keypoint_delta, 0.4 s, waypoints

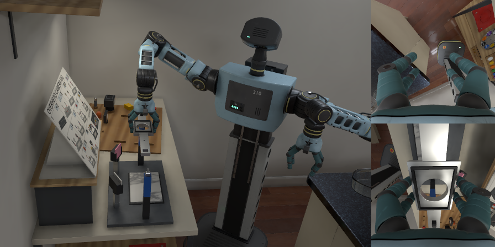R -112 699 1281, -1 100 2, -99 -1 -16, 72, tips 19 -43 131, 19 46 131, -19 46 131, -19 -43 131. L 479 679 1046, 0 100 0, -89 0 46, 60, tips 19 38 131, 19 -38 131, -19 -37 131, -19 38 131. Base. Camera 978, 4 46 89, 100 -9 0

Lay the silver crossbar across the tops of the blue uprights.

R511505450486501494515500498t500535492i500446483m500447484r500552482 L500500501497499502505499497t500500500i500501500m500500500r500500500 B500500500
